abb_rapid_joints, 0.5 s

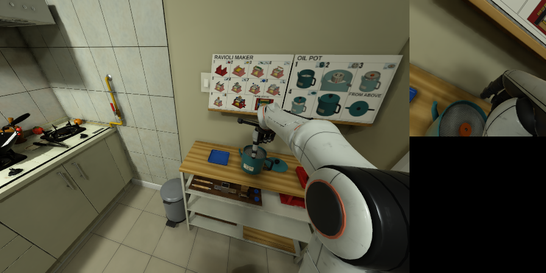R joints -2 8 95 -28 47 13, 702 2 956, 4 0 -100, 97 -26 3, 98, tips 21 -14 176, 22 148 176, 9 62 106, -14 57 94, -30 55 85. Torso joints 330. Camera 29 173 1419, 83 16 -53, 19 -98 0
MoveAbsJ [-1.8,8.1,94.7,-28.0,47.0,13.2], vmax, fine, tool0;
g_MoveTo 97.6;
Set_thumb [21.5,-14.1,175.5];
Set_index [21.6,147.7,176.4];
Set_middle [8.6,61.8,105.7];
Set_ring [-14.1,56.8,94.1];
Set_little [-30.5,54.9,84.6];
Set_torso [330.0];

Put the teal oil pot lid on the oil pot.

MoveAbsJ [3.3,9.4,92.3,-21.3,46.6,2.4], vmax, fine, tool0;
g_MoveTo 80.1;
Set_thumb [21.5,-0.8,176.8];
Set_index [21.6,132.8,178.1];
Set_middle [8.3,61.6,105.7];
Set_ring [-14.1,56.8,93.4];
Set_little [-30.1,55.0,84.6];
